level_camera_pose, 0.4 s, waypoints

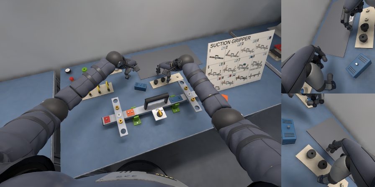R 139 635 539, 0 100 0, -55 0 84, 75, tips 15 1 124, 24 90 125, 6 92 125, -10 40 66, -21 39 59. L -55 605 532, 0 100 0, -45 0 -89, 21, tips 16 -21 107, 17 -72 108, 6 -43 74, -10 -40 66, -21 -39 59. Base. Head 6 57. Camera 689, 0 84 55, 100 0 0
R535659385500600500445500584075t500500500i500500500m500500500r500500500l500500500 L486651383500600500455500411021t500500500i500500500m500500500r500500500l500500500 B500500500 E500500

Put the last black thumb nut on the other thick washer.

R536660385500600500445500584040t500519500i500485500m500484500r500500499l499500500 Li500499500m500500499l501500499
